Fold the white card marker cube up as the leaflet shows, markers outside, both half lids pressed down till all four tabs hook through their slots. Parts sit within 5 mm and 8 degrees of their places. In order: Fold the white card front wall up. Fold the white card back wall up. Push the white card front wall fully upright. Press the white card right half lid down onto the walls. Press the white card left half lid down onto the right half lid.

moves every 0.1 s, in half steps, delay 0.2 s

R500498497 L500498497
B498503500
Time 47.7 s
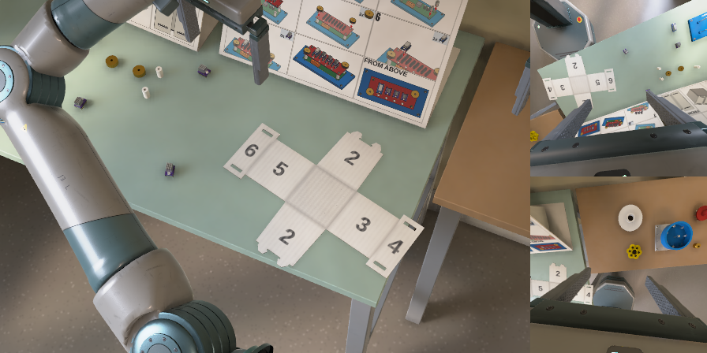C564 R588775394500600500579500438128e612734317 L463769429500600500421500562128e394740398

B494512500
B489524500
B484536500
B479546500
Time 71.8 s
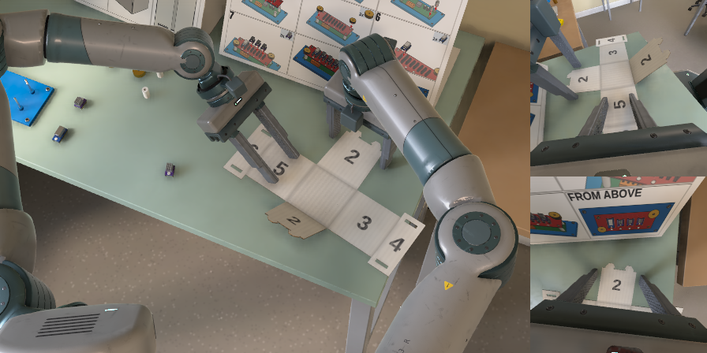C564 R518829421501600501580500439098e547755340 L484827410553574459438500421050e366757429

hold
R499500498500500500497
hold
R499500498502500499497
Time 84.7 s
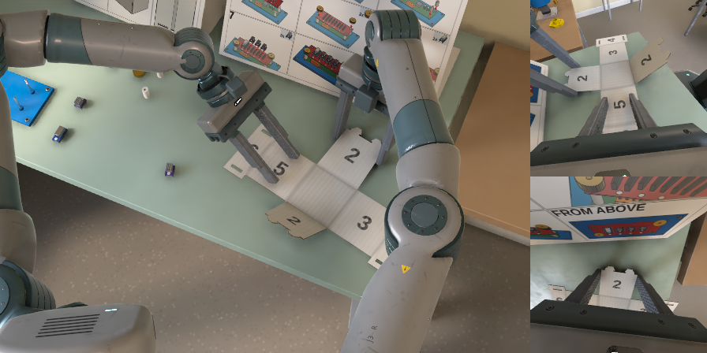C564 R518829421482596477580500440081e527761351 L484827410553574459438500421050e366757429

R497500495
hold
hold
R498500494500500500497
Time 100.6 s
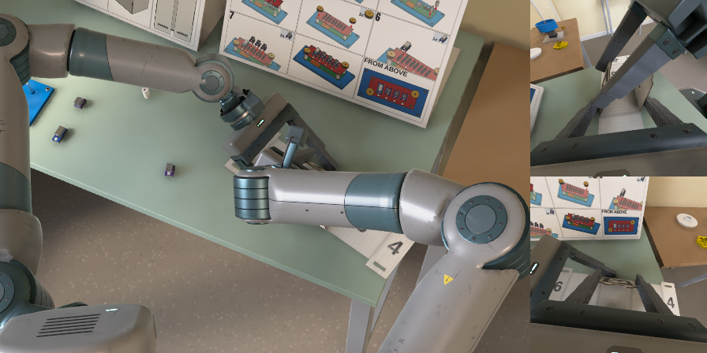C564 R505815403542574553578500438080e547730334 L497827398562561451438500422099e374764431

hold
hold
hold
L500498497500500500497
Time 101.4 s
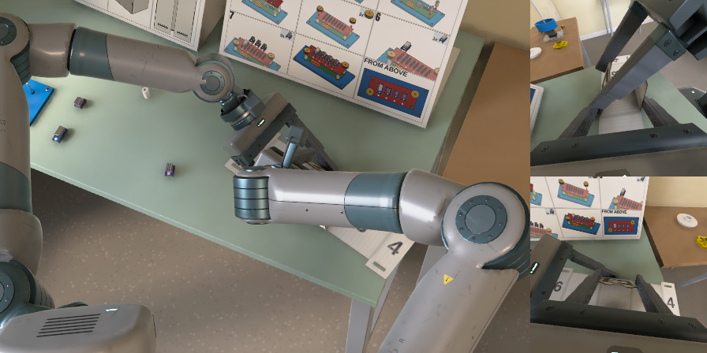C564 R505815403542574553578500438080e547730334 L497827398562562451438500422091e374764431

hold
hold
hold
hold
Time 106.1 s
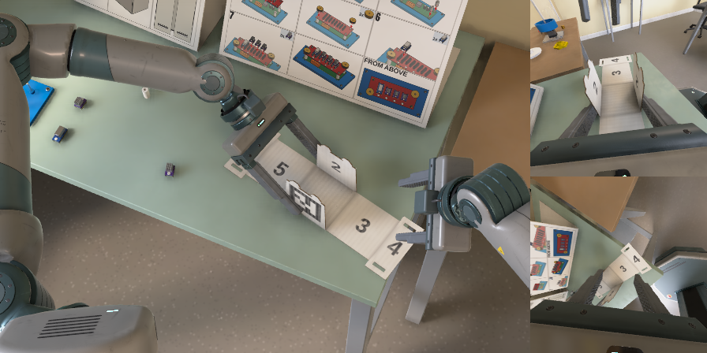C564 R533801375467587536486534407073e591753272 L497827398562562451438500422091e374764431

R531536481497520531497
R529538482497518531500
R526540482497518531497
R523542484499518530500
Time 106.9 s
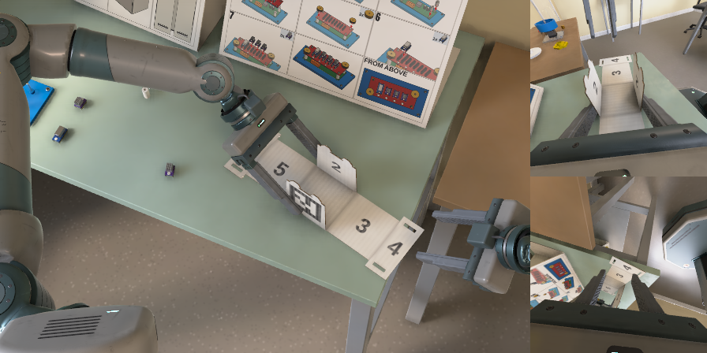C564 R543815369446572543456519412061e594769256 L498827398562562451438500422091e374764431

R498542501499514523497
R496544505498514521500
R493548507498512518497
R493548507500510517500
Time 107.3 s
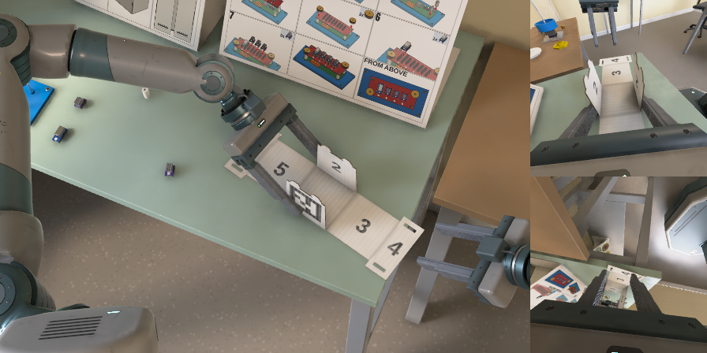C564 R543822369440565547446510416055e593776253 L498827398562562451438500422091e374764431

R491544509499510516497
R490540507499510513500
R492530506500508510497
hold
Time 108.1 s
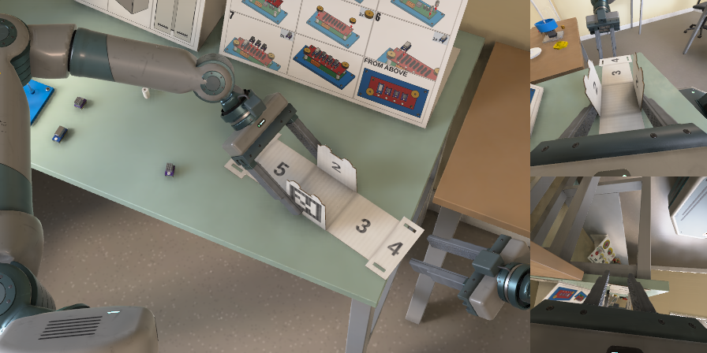C564 R542834372436557551438501422043e592784253 L498827398562562451438500422091e374764431

R499498498500500500497
hold
R499498498500500500497
hold
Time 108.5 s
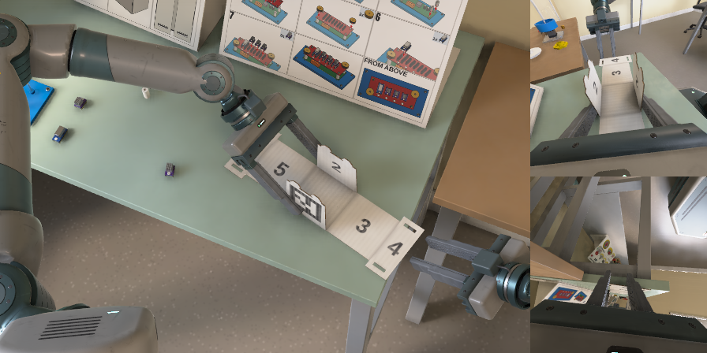C564 R541834372436557551438501422037e592784253 L498827398562562451438500422091e374764431

R498498501500500500497
hold
R497498500500500500497
R499498498
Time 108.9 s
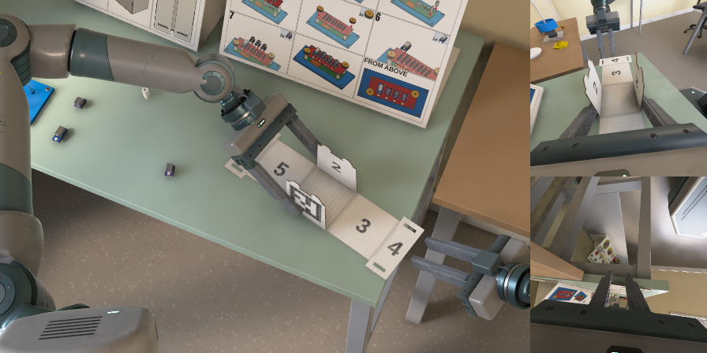C564 R541834372436557551438501422031e592784253 L498827398562562451438500422091e374764431

R499498498500500500497
hold
R499498498500500500497
hold
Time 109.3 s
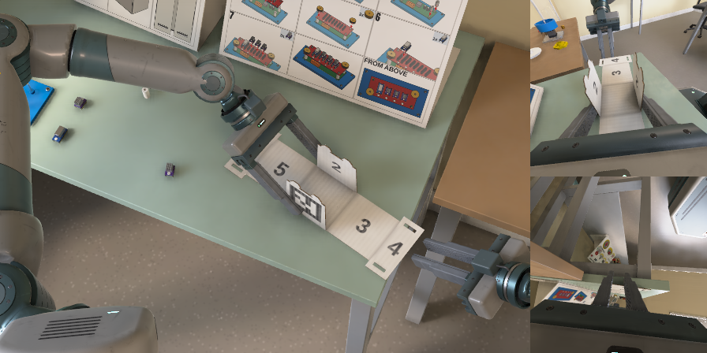C564 R541834372436557551438501422025e592784253 L498827398562562451438500422091e374764431

R499498498502500499497
hold
R499498498500500500497
hold
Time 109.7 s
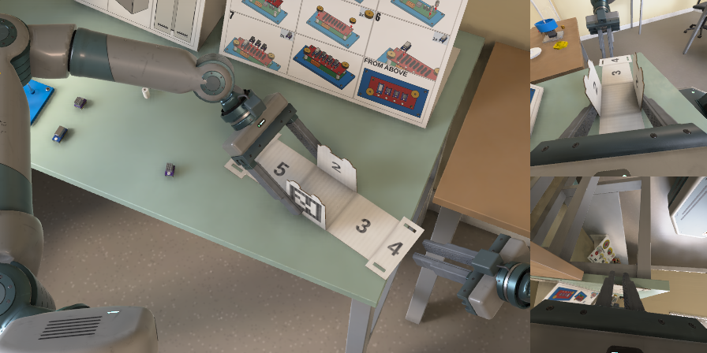C564 R541834372436557552438501422019e592784253 L498827398562562451438500422091e374764431

R499498498500500500497
hold
R500498500500500500497
hold
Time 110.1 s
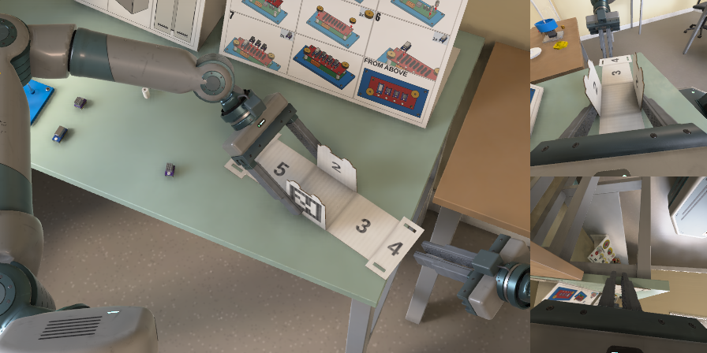C564 R541834372436557551438501422013e592784253 L498827398562562451438500422091e374764431

R499498498500500500497
hold
R499498498500500500497 L499500498500500500496
L499500498500500500509
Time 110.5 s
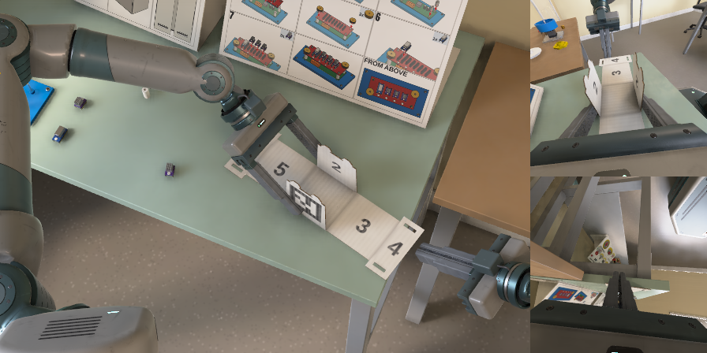C564 R541834372436557551438501422003e592784253 L498827398562562451438500422091e374764431

hold
hold
hold
hold
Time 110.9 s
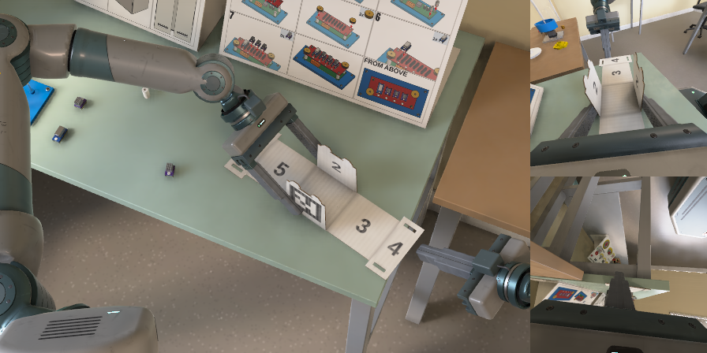C564 R541834372436557551438501422000e592784253 L498827398562562451438500422092e374764431

R491502501
R486506505
R481506508
R482502510
R484500509
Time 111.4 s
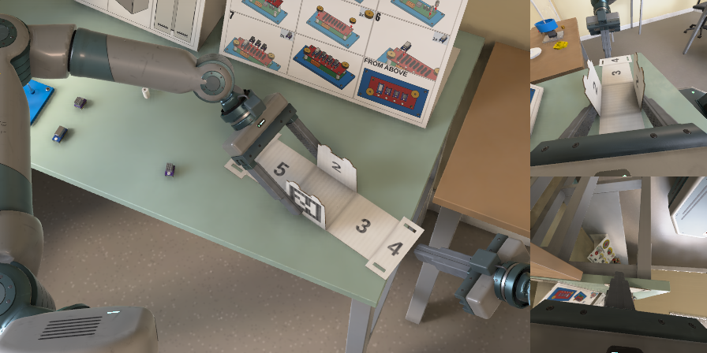C564 R540834372436557551438501422000e592784253 L498827398562562451438500422092e374764431

R487496509502502499500
R491494504
R494490502e502490506
R497484500
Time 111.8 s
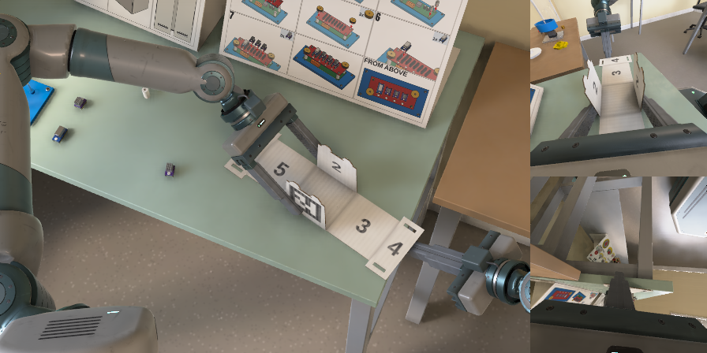C564 R537834374436557552437501422000e592785255 L498827398562562451438500422092e374764431

R497476500
R494466499
R491456501
R485454503
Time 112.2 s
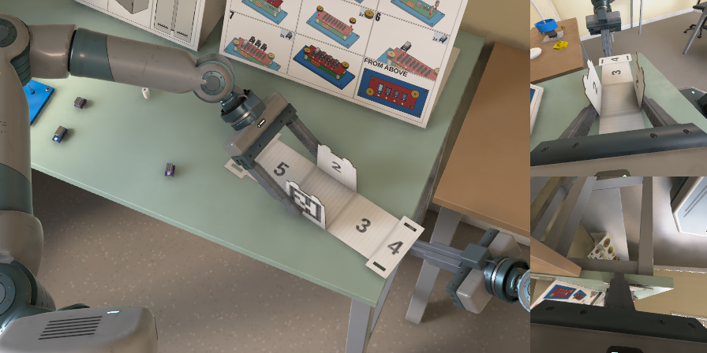C564 R537832374436557552437501422000e592783255 L498827398562562451438500422092e374764431

R483458504497500500500
R482460505
R480460507498500497500
R476460507
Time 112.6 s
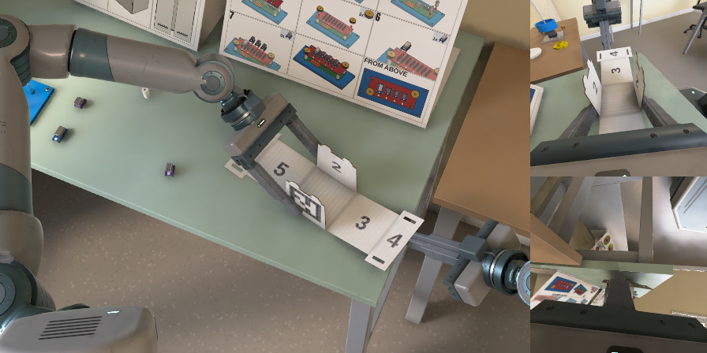C564 R535824375437557552437501422000e593778256 L498827398562562451438500422092e374764431

R474460508498500497500
R471460511
R470460513
R467458516499500498500
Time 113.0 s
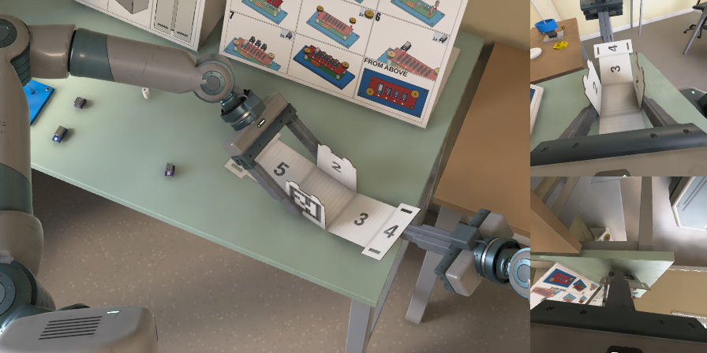C564 R531817376438559551437501422000e593774259 L498827398562562451438500422092e374764431

R467456519
R462456522498500497500e499464540
R462462522
R470472516
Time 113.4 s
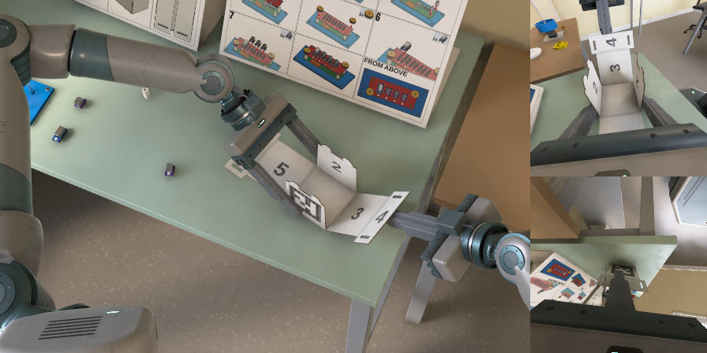C564 R525810380438560551437501422000e593769264 L498827398562562451438500422092e374764431

hold
hold
hold
hold
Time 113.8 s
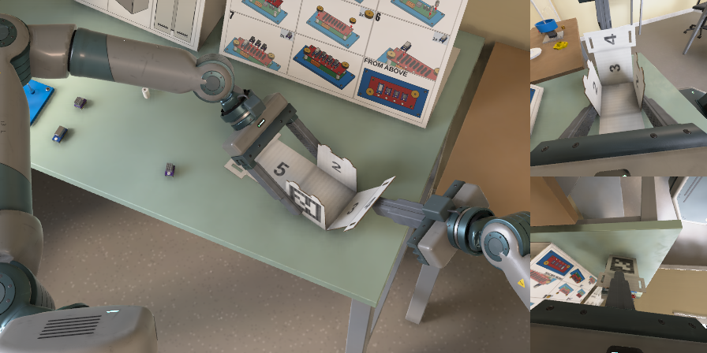C564 R522807382439561550437501422000e593766268 L498827398562562451438500422092e374764431

R484490511
R469482522499500498500
R456476528
R455478527498500497500
R458484524
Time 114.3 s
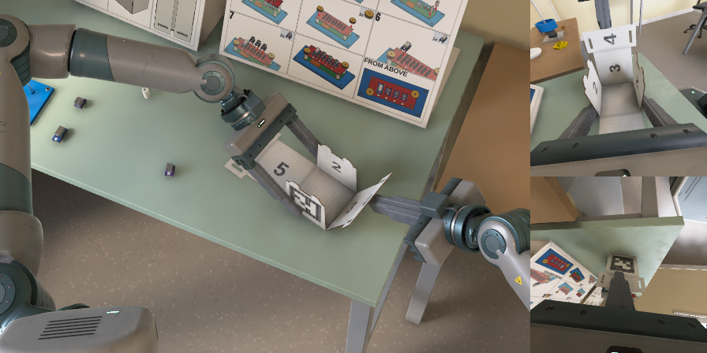C564 R519806384439561550437501422000e592764273 L498827398562562451438500422092e374764431

R462488522498500497500
R465490520
R468492517
R473492514499500498500e492486530
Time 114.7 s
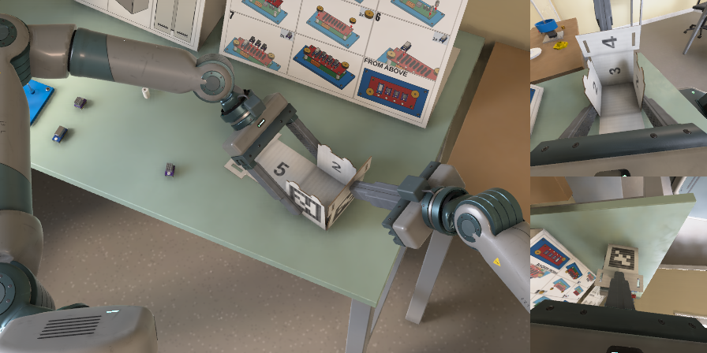C564 R512803388440563549437501422000e590761280 L498827398562562451438500422092e374764431

R478494511
R480494507
R483498504
R486498505
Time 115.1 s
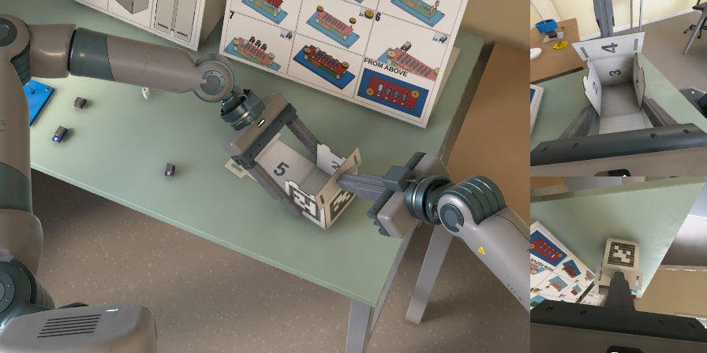C564 R508802391440564549437501422000e589759283 L498827398562561451438500422092e374764431

R489498505
R492498506
R493498505
R493498505499500498500
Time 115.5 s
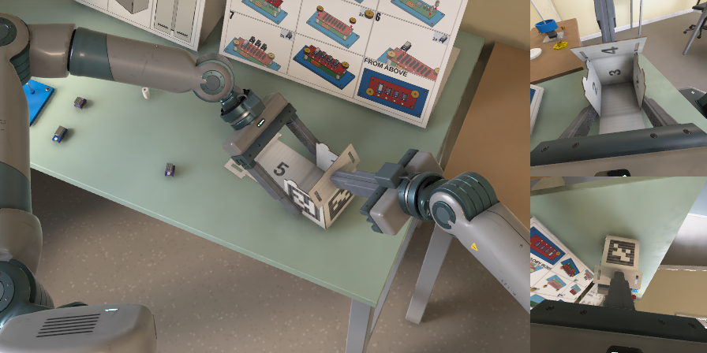C564 R505802392440564549437501422000e588758286 L498827398562561451438500422092e374764431

R493498505498500497500
R493496505
R495496503498500497500
R496496501498500497500
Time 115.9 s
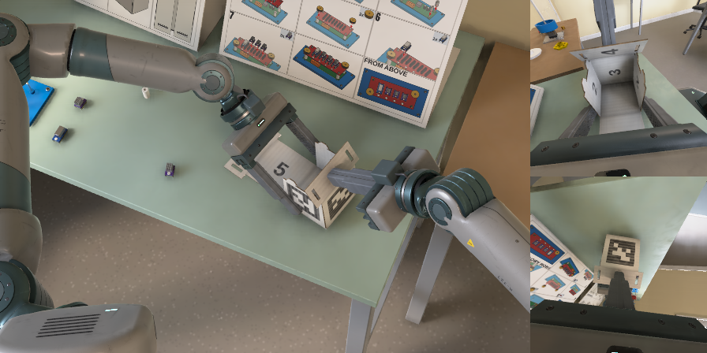C564 R504802393441565548437501422000e587757288 L497827398562561451438500422092e374764431

hold
hold
hold
R499500498495500493500
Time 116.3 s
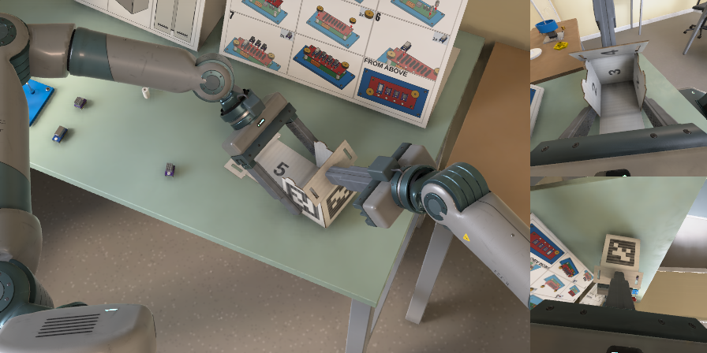C564 R504801393442567547437501422000e587756289 L497827398562561451438500422092e374764431

R499500498492500489500
R498498501487500485500
R498498501486500483500
R497500502485500482500
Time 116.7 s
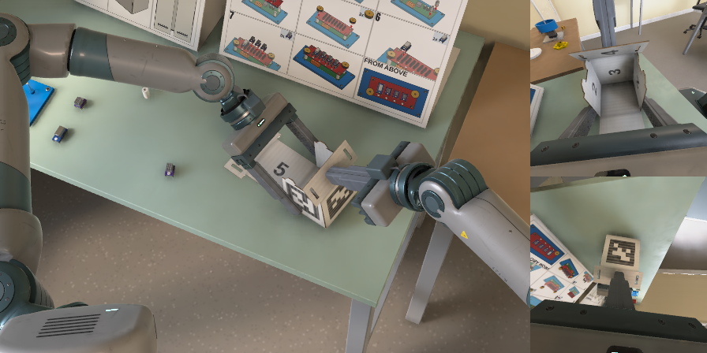C564 R504802393444569546437501422000e586754290 L498827398562561451438500422092e374764431

R497500500485500482500
R497502500483500480500
R499502498483500480500
R499502498482500478500
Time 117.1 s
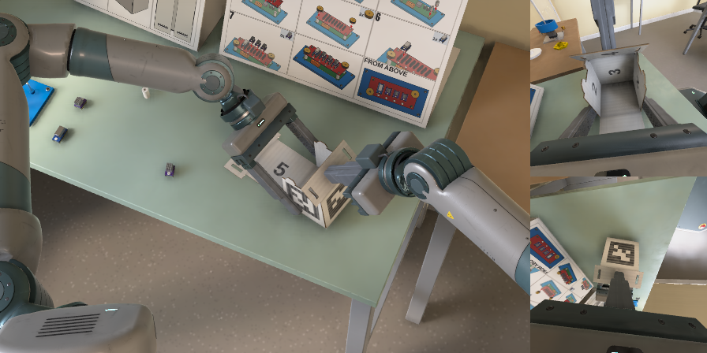C564 R503802393453579538438501422000e582745298 L497827398562561451438500422092e374764431

R497502500482500478500
R497500500482502478500
R496500498483502480500
R497504500485500482500
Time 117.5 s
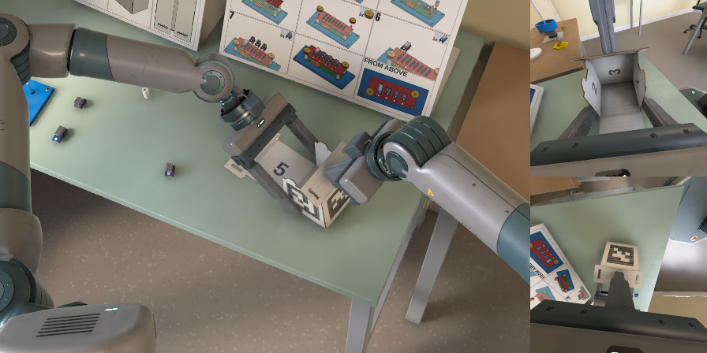C564 R503802394462587531438501422000e578739303 L497827398562561451438500422092e374764431

R497506500486500483500
R497508500486500483500
R497510500487500485500
R497512500487500485500
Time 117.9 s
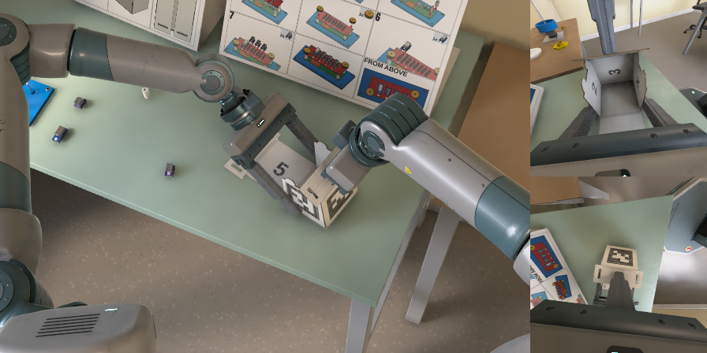C564 R503802394473594522437501422000e571731311 L497827398562562451438500422092e374764431

R497512500487500485500e466480536
hold
R496514501495500493500
hold
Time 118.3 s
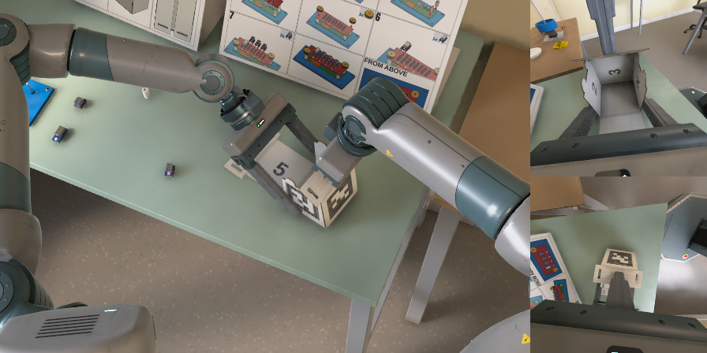C564 R503801394482597515437501422000e565727316 L497827398562562451438500422092e374763431

hold
R497512500 L500500497500500500507
R499510498
R500506497
R500502497
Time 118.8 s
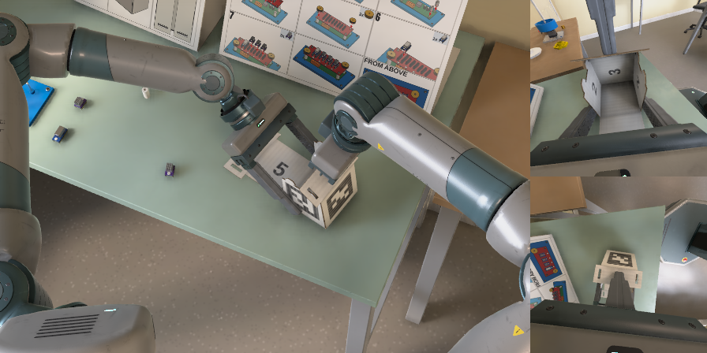C564 R503801394484598514437501422000e565726316 L497827398562562451438500422092e374763431

R500500497
R500498497 L500500497500500500514
hold
L502500499500500500497
L502500499501500502497
L500500497501500502497
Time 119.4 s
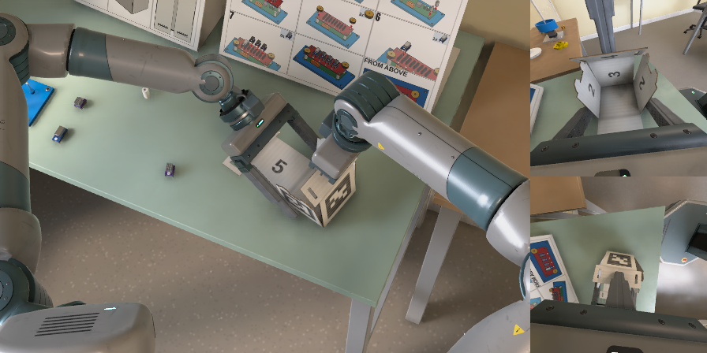C564 R503801394484598514437501422000e565726316 L497827398562561451438500422106e373763431

L502500499500500500497
L500500497500500500497
L503500498500500500497
hold
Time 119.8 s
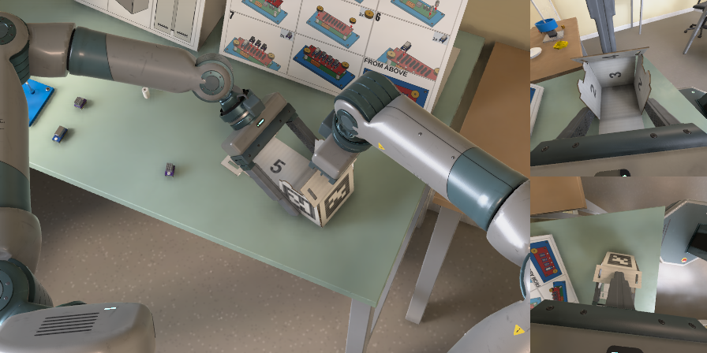C564 R503801393484598514437501422000e565726316 L497827398562562451438500422099e374763431

L502500496500500500497
hold
hold
hold
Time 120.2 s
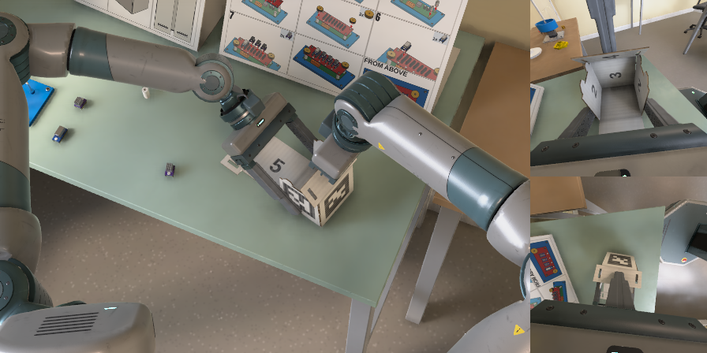C564 R503801393484598514437501422000e565726316 L497827398562561451438500422094e374763431

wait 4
L500498497
L500498497500500503500
hold
hold
R500498497 L500498497498500501500
hold
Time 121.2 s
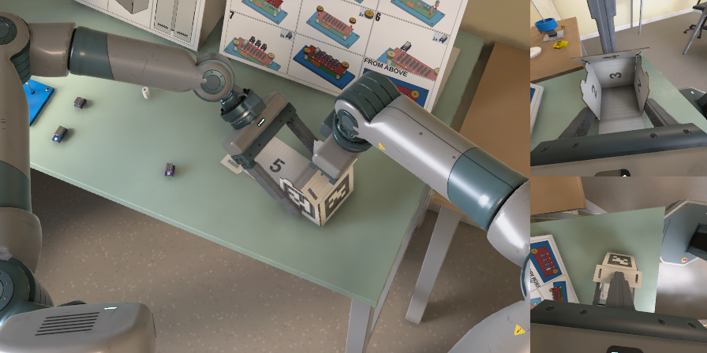C564 R504801393484598514437501422000e565726316 L497827398561562451438499422094e374763431

hold
L500500497500500500497
L500500497500500500490
R500500497
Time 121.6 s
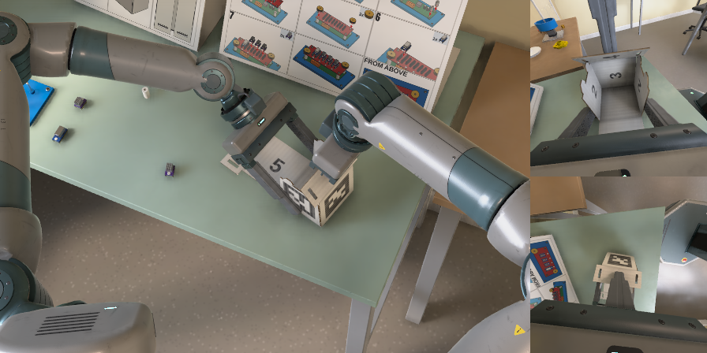C564 R504801393484598514437501422000e565726316 L497827399561562451438499422092e374763431

hold
hold
L500500497500500500514
hold
